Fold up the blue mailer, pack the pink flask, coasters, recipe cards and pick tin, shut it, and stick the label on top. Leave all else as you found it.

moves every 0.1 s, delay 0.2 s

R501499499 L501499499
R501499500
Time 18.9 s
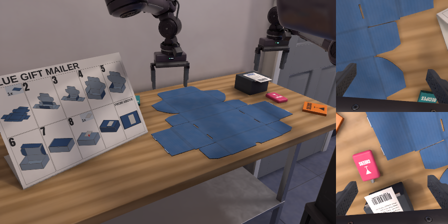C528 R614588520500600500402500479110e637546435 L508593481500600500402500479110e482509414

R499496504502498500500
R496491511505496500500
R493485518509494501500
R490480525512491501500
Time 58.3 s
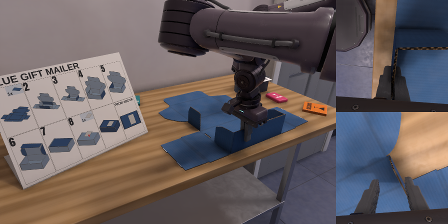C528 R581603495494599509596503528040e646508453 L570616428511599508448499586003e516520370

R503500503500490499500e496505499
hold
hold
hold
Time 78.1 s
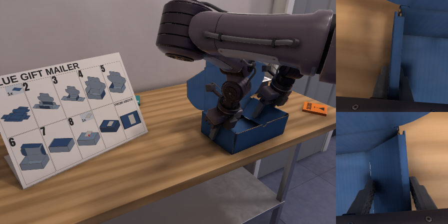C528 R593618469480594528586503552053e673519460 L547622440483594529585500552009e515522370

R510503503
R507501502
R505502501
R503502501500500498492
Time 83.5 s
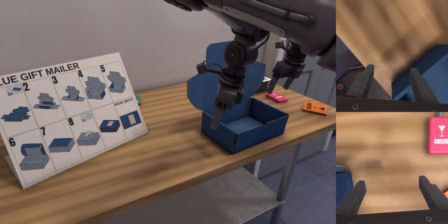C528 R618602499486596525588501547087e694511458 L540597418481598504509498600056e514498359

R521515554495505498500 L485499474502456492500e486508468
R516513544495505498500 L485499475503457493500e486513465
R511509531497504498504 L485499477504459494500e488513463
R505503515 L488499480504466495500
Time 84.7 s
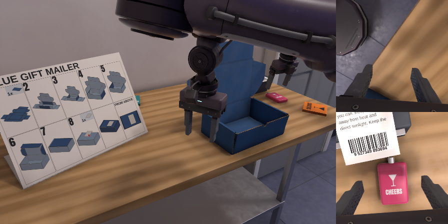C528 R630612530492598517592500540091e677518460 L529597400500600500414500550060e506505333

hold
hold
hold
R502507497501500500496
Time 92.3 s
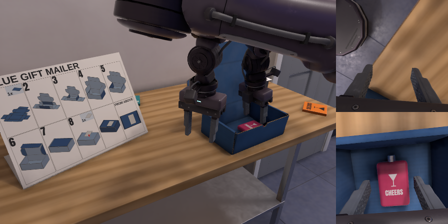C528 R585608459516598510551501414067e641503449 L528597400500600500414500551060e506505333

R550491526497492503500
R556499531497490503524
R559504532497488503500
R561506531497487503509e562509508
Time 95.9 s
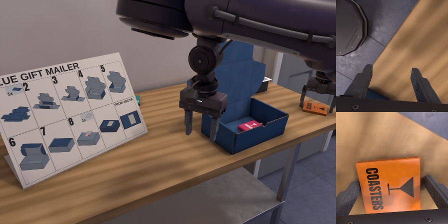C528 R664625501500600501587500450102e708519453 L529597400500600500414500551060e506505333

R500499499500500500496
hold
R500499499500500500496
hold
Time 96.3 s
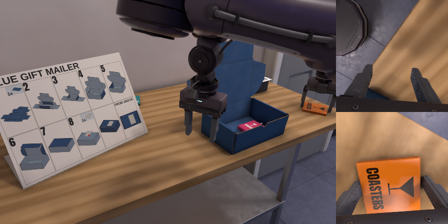C528 R664625501500600500587500450094e708519453 L529597400500600500414500551060e506505333

R500499499500500500496
hold
R501497499500500500496
R500486498
R500473498501500501496
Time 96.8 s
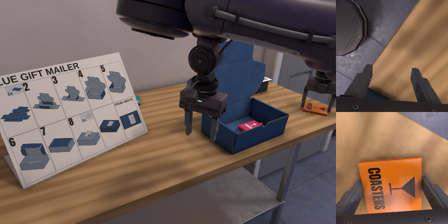C528 R664625501500600500587500450089e708518453 L529597400500600500414500551060e506505333

R500467498
R501468498500500500505
R500480499
hold
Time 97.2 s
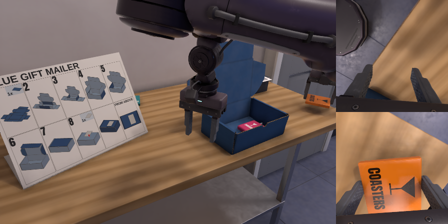C528 R664612501499600501587501450088e713514451 L529597400500600500414500551060e506505333

hold
hold
R490493491500489500500e495494502
R477485481500476500500e491488503
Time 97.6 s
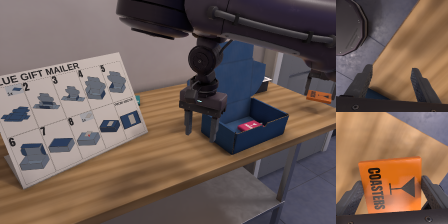C528 R664611501500600500587500450088e712514451 L529597400500600500414500551060e506505333

R461476470500462500500
R449471461500452500500
R444470459500449500500
R445474461500451500500
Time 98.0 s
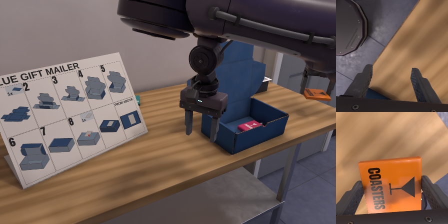C528 R648602489500600501600500503088e708508452 L529597400500600500414500551060e506505333

R450479466499455500500e463480508
R453483470499460500500
R456488473500464500500
R457492473500466500500
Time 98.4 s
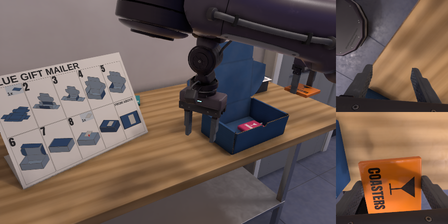C528 R625592474500600500575500566088e694500455 L529597400500600500414500551060e506505333

R454495473500466500500
R449498473500464501500
R444501473500464501500e443494495
R441505473500465500500
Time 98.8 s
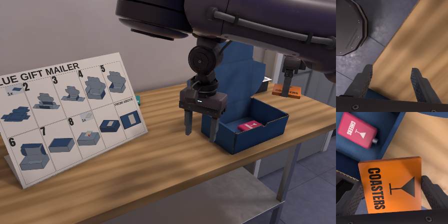C528 R605590462500600500530500595088e675496456 L529597400500600500414500551060e506505333

R441508475500466500500
R444510477500468501500
R447510479500470501500
R452511482500473501500
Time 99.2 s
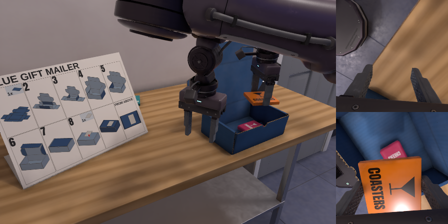C528 R578594451501600500478500598088e648496450 L528597400500600500414500551060e506505333

R466521487500481501500
R481532492500489501500
R493538497
R500539500
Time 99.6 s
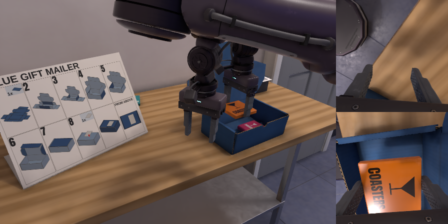C528 R562604445500600500449501586088e631503442 L528597400500600500414500551060e506505333

R502536500
R502531499
R502525500e495522499
R502518500500500500514e497521500
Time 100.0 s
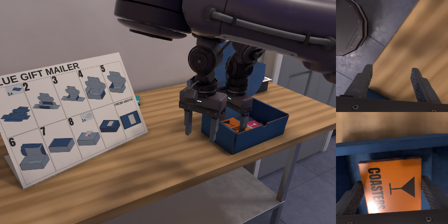C528 R562620445500600500449500586088e628513441 L529597400500600500414500551060e506505333

R502509500501500500511e497511499
hold
R502501500500500500500
hold
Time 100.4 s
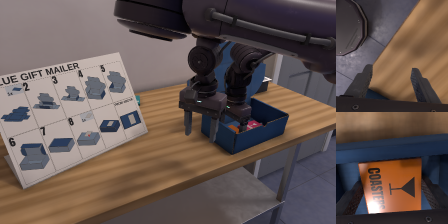C528 R562624445500600500449500586088e627517441 L529597400500600500414500551060e506505333

hold
hold
hold
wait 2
R503499500
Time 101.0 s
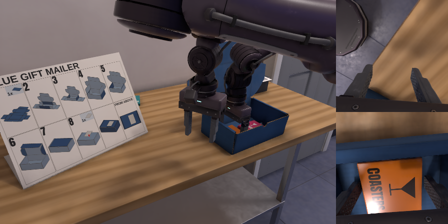C528 R562625445500600500449500586099e627518441 L528597400500600500414500551060e506505333

R504499500
hold
hold
hold
R501484500
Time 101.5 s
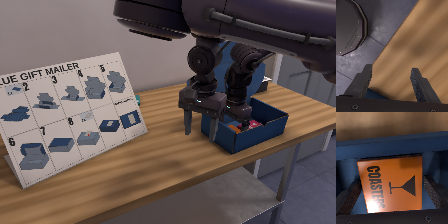C528 R562625445500600500449500586099e628517442 L528597400500600500414500551060e506505333

R501466499
R502451499
R506444499500500500496
R520453505500502500500
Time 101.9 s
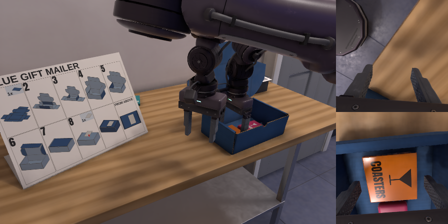C528 R562612445500600500449500586099e630509443 L528597400500600500414500551060e506505333

R537469510500504500500
R552485514499506500500
R561495517499508500496
R566500518500508499500
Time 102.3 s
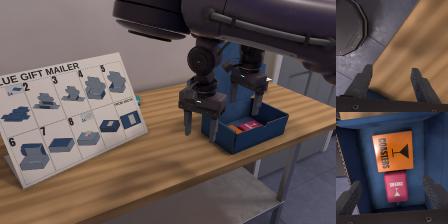C528 R576597449499600500454499589095e646499450 L528597400501600500414500551060e506505333

R568500517500508499496
R568499516500508500500
R568499517500508500496e561498501
R566500517499508499500e558499496
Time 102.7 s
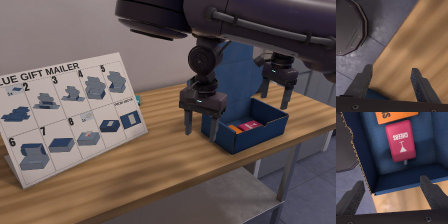C528 R605597457499600500465499594087e674497456 L529597400501600500414500551060e506505333

R564500517499508499496e556503492
R562500518500508500500e555506488
R559500517500507500496
R549499512500506499500
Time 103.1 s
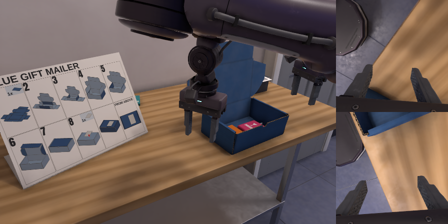C528 R633597466499600500477500597079e701498453 L529597400500600500414500551060e506505333

R536499508500505499496
R519499503
R506500500500501499496
hold
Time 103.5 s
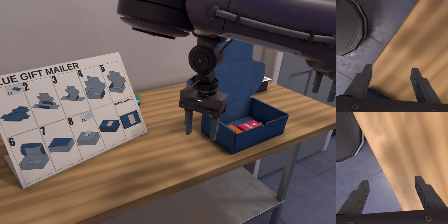C528 R649597470499600499484500599071e715502447 L529597400500600500414500551060e506505333

R499499499501500500496
hold
R501499499500500500496
hold
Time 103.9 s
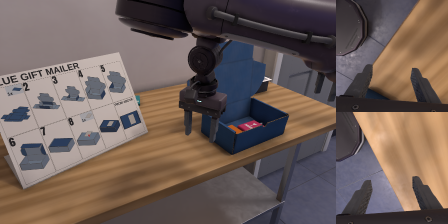C528 R649597470500600500484500599063e715502447 L529597400500600500414500551060e506505333

R500499499500500500496
B502504495
R500499499500500500496 B506513487
B510523477
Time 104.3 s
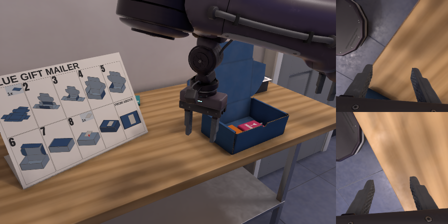C528 R649597470500600500484500599055e715502447 L529597401500600500414500551060e505505334

R497499499500500500496 L496501499500500500500 B515532468
R496499498 L496501498 B519540460
R498500499500500499496 B522547453
B525552447
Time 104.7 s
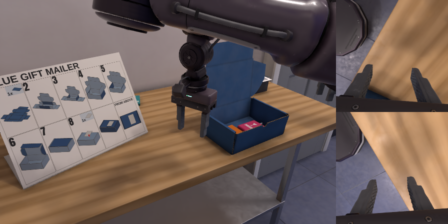C528 R647597467499600500494500600047e709502438 L520597410500600500419500559060e490505345

R501499498500500500497 B528556442
R500499499 B529558440
B529559439
B529558440
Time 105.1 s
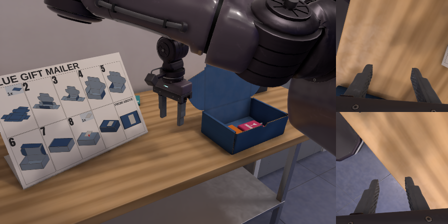C528 R641597463500600500511500599040e698502424 L506597428500600500431500572060e466505370

B528556442
B525551447
B522546453
B519539460
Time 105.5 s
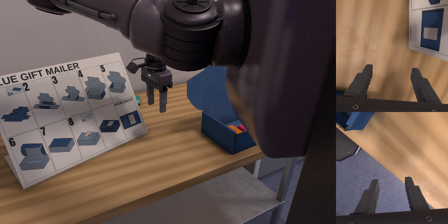C528 R634597460500600500528500596040e684502411 L495597449500600500444500583060e446505399

B515531468
B510522477
B506513487
hold
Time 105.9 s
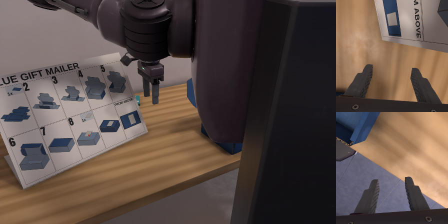C528 R630597459500600500538500592040e675502404 L491597462500600500453500588060e437505417

hold
hold
hold
hold
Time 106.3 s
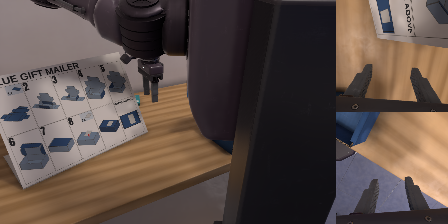C528 R631597458500600500539500592040e674502404 L492596463500600500454500589060e436505418

hold
hold
hold
hold
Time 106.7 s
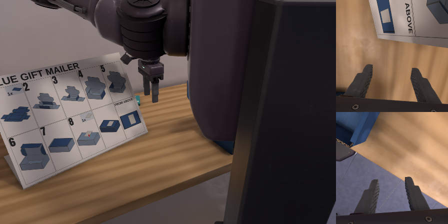C528 R630597458500600500539500592040e674502405 L491597463500600500454500589060e437505419

L502500510500491500505
L504502522500482500512
L505505533500474500500
L503506540500468500519
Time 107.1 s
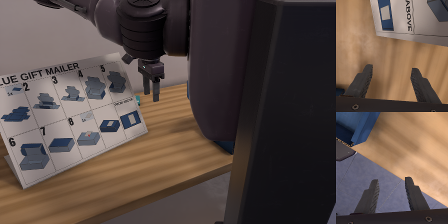C528 R631597458500600500539500592040e674502404 L492597468500600500442500582060e439505422

L499507543500466500500
L495508543501466500505e522505522
L489510541501466500500e521508520
L483512539501466500504e520511518
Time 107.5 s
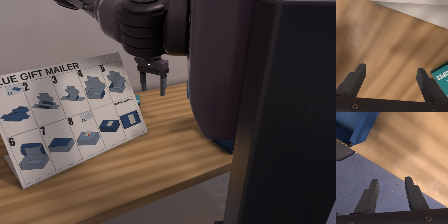C528 R631597458500600500539500592040e674502404 L492601487500600499410500543084e448507432

L477514536501469500500
L471514533501473500500
L466513526501481500500
L463511520501489500500
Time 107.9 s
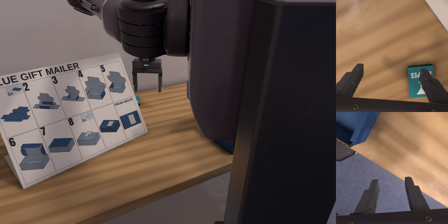C528 R631597458500600500539500592040e674502404 L482607503500600499400500497088e455512438

L467508514500495500500
L475505508
L487502503
hold
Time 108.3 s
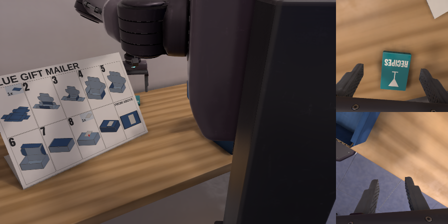C528 R630597458500600500539500592040e674502404 L468611510501600499401500486088e457516440

hold
hold
L500507503
L500515507501500500497
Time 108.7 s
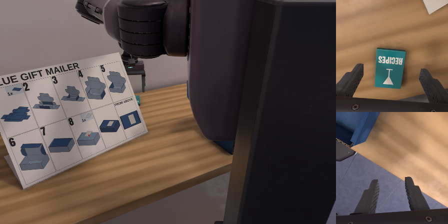C528 R631597458500600500539500592040e674502404 L467611511500600499401500487088e457517440

L500521509500500500507
L500522509500500500505
L501522505
L500518500501500501505
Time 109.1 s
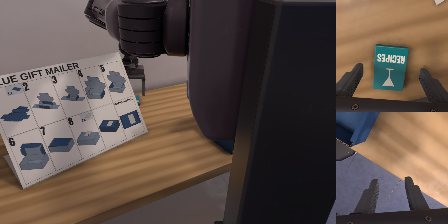C528 R631597458500600500539500592040e674502404 L467620515501600499401500487085e465523444

L499510498
L499503498501500500496
hold
L500499498500500500496
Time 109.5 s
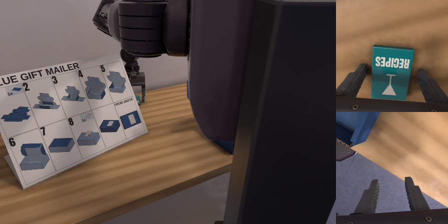C528 R631597458500600500539500592040e674502404 L467625516500600500401500487076e466527445

hold
L500499498500500500496
hold
L500499498500500500496
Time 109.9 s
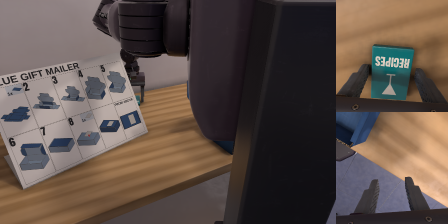C528 R631597458500600500539500592040e674502404 L467625516500600500401500487068e467527445

hold
L500499497500500500496
hold
L500499498500499500496
